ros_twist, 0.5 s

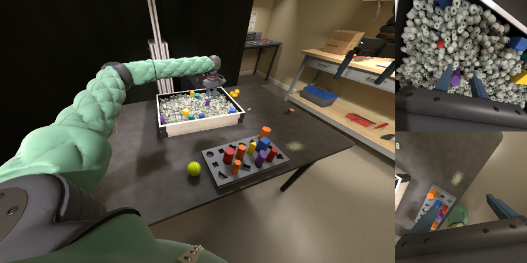R 835 -304 399, 0 0 -100, 0 -100 0, 110. L 922 287 151, -1 0 -100, -82 58 0, 39. Base. Head 24 42. Camera 141 34 588, 67 30 -68, 41 -91 0

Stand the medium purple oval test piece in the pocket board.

right_twist: {linear: {x: 0.000, y: 0.001, z: 0.000}, angular: {x: 0.00, y: 0.00, z: 0.00}}
right_gripper: {position: 0.110}
left_twist: {linear: {x: 0.057, y: 0.059, z: 0.000}, angular: {x: 0.00, y: 0.00, z: 0.02}}
left_gripper: {position: 0.039}
cmd_vel: {linear: {x: 0.000, y: 0.000}, angular: {z: 0.000}}
head: {pan: 0.00, tilt: 0.00}
